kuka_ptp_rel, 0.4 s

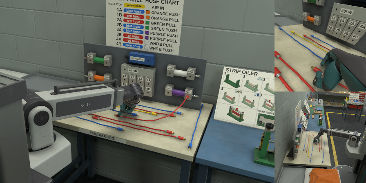R joints 18 84 30 40 -72 -39, 590 -27 16, -20 36 -91, 93 37 -6, 6, tips 18 30 104, 18 66 105, 6 36 87, -9 31 78, -18 32 70. Torso joints 574. Base. Camera -561 -793 719, 80 46 -38, 51 -86 4

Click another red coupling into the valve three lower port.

PTP_REL {A1 -0.15, A2 -2.57, A3 -14.1, A4 0.33, A5 5.96, A6 3.95}
GRIP(6.0)
